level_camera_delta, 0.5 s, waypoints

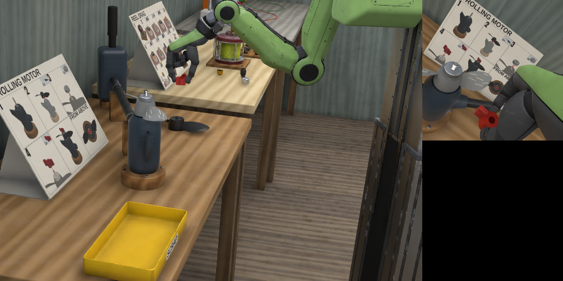R -53 454 1650, 0 100 0, -99 0 17, 12, tips 15 27 124, 15 62 125, 6 45 63, -10 42 56. Base. Camera 726, 2 36 93, 100 -7 0

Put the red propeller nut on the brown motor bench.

R553646554500505499488t501514496i502486495m500500500r500500500 B500500500
